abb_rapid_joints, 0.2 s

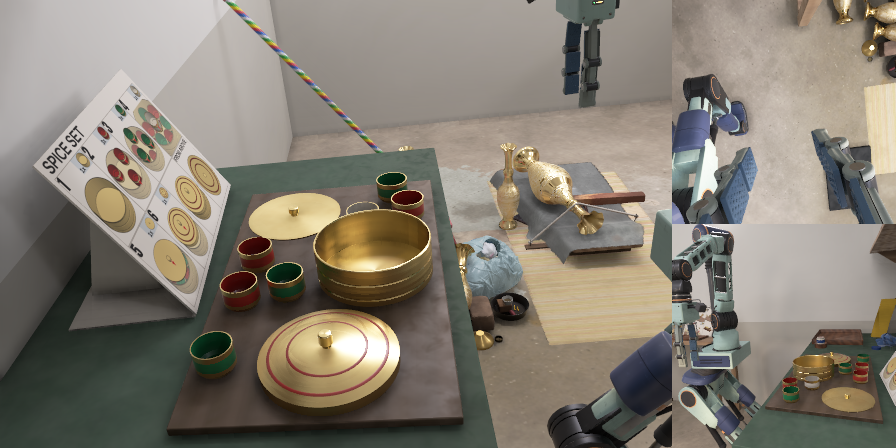R joints 38 13 -49 111 11 61 -93, 90 -407 160, 0 -1 -100, 2 -100 1, 56. Torso joints 258. Camera 529 645 567, 0 -87 -50, -99 7 -12
MoveAbsJ [38.0,12.8,-49.1,110.7,10.8,61.0,-92.7], vmax, fine, tool0;
g_MoveTo 55.5;
Set_torso [257.7];

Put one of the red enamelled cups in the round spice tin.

MoveAbsJ [32.0,11.7,-46.4,113.3,10.1,58.9,-85.2], vmax, fine, tool0;
g_MoveTo 20.6;
